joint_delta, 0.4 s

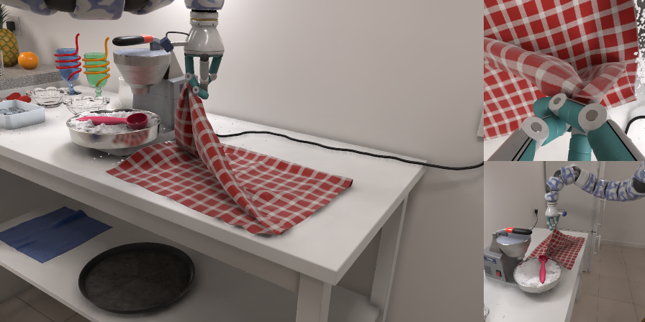R joints -5 6 31 28 69 -39 -15, 638 -280 177, -1 0 -100, 77 64 -1, 26, tips 0 17 137, -3 -21 135, 24 5 130. Torso joints 824. Camera -137 -893 406, 78 51 -36, 56 -83 3

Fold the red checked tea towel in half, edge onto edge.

R500500500500500500500521t500511488i472504478m504479486
